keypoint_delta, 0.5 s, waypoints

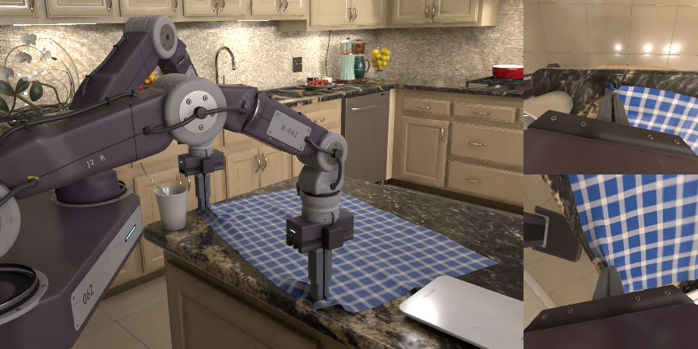R 92 456 793, 0 100 0, 86 0 50, 2. L -169 457 1266, 0 100 0, 85 0 53, 3. Camera 480, -1 28 96, 100 3 0

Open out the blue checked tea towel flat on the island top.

R499460499502500504494500500 L499460501498500496506500500
